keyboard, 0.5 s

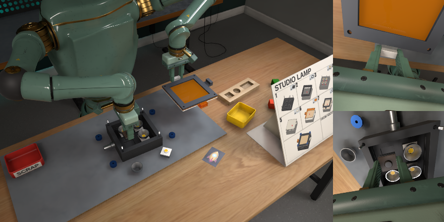R -139 740 676, 0 100 0, -48 0 88, 33. L 38 715 961, 0 100 0, -87 0 -50, 31. Base. Camera 828, 0 69 73, 100 1 0

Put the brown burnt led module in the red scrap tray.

R> a26 r20 s4 x33 L> x10
